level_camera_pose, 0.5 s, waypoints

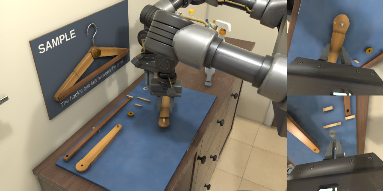R 22 602 981, 0 100 -1, -88 0 48, 7. L 79 619 821, 0 100 0, -99 0 13, 32. Camera 675, 0 56 83, 100 0 0
R506651495500600499412500548007 L520655455500600500401500513032

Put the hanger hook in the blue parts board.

R505651495500600500412500548000 L520661457500600500401500513000
